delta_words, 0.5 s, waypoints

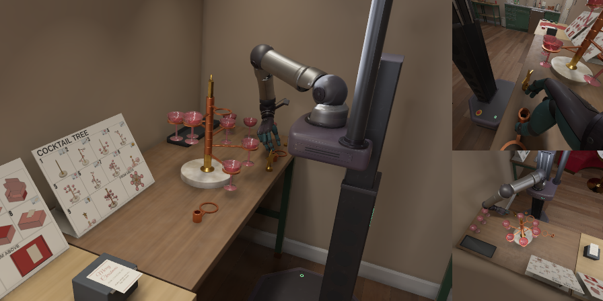R 264 701 1658, 40 88 -25, -52 -1 -86, 67, tips 15 5 124, 24 87 125, 6 87 125, -10 40 66, -22 39 59. Base. Camera 775, 2 41 91, 100 -6 0

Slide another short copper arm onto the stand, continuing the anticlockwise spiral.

R left 2 down 47 away 1 tipaway 0 close 1t500500500i500500500r500500500l501500499 B500500500
